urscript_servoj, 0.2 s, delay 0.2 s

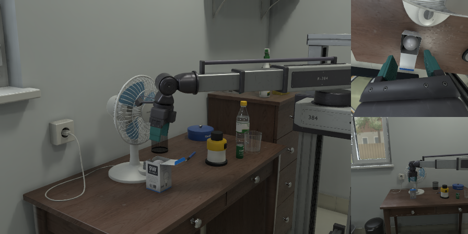R joints 36 150 140 -5 -83 36, 617 -433 964, 5 -15 -99, -95 -31 0, 63. Torso joints 674. Camera 1605 379 1331, -78 -58 -23, -60 80 0
servoj([0.6282, 0.150, 0.140, -0.0944, -1.4409, 0.6291])
rq_move(84)
set_torso([0.674])

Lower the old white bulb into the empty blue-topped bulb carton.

halt
